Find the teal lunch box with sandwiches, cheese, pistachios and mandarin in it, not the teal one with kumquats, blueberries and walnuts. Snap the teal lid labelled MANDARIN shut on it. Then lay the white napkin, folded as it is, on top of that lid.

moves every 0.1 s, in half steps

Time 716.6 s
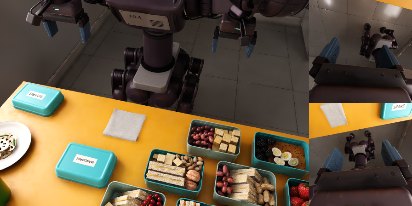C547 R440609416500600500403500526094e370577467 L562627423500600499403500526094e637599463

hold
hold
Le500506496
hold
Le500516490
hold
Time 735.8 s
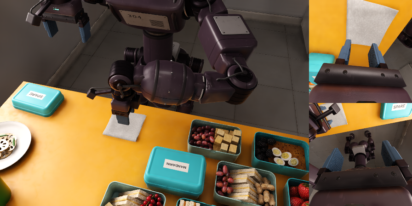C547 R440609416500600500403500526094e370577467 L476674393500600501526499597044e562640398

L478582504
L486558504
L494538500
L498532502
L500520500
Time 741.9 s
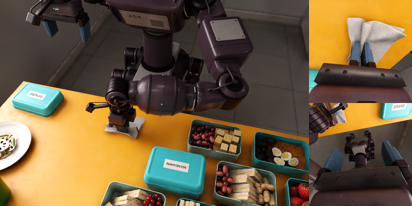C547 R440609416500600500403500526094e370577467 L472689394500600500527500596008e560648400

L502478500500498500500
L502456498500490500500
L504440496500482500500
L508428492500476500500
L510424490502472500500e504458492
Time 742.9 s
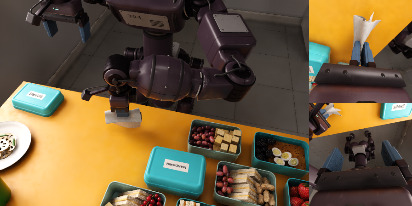C547 R440609416500600500403500526094e370577467 L474666391501600500502500600008e560635397

hold
hold
hold
hold
hold
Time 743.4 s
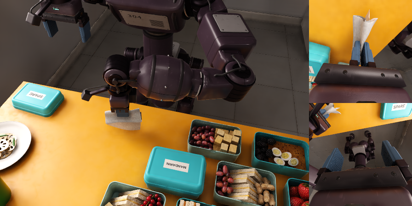C547 R440609416500600500403500526094e370577467 L474666391501600500502500600008e560635397

hold
hold
hold
hold
hold
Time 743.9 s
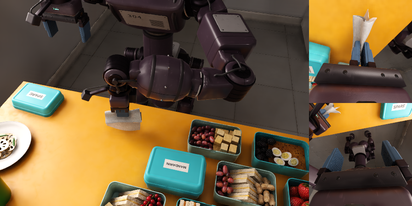C547 R440609416500600500403500526094e370577467 L474666391501600500502500600008e560635397

hold
hold
hold
hold
hold
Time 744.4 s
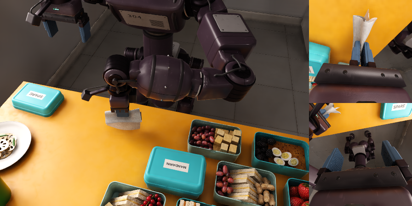C547 R440609416500600500403500526094e370577467 L474666391501600500502500600008e560635397

hold
hold
hold
hold
hold
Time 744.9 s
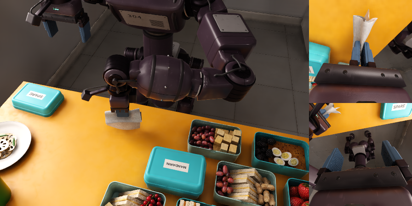C547 R440609416500600500403500526094e370577467 L474666391501600500502500600008e560635397

hold
hold
hold
L504498490500490500500
L508496480500480500500
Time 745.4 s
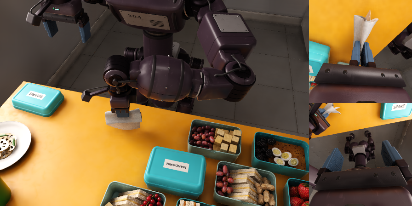C547 R440609416500600500403500526094e370577467 L475666390501600500498500600008e561635397

L513494468500470500500
L515492462500466500500
L515490458500462500500
L515490456500462500500
L515490456500460500500
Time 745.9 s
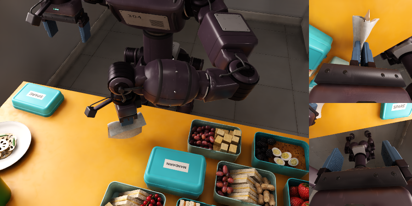C547 R440609416500600500403500526094e370577467 L479663380500600500467500594007e563634397

L517492456500462500500
L517492458500462500500
L517492458498462500500
L515490458498460500495
L515490458500460500500
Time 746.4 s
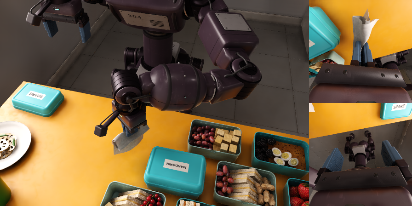C547 R440609416500600500403500526094e370577467 L483661369500600500436500577005e564632397

L515490458500462500500
L515492456500462500500e500488498
L515492458500462500500e500486498
L517492460500462500500
L519494464500462500500
